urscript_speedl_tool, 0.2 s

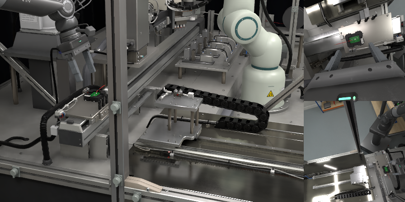R -218 545 1581, 32 94 -11, -34 0 -94, 86. Camera 793, 0 38 93, 100 0 0

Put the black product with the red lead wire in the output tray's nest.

speedl(in_tool([-0.023, 0.007, 0.179, 0.00, 0.00, 0.00]), a=5)
rq_move(56)
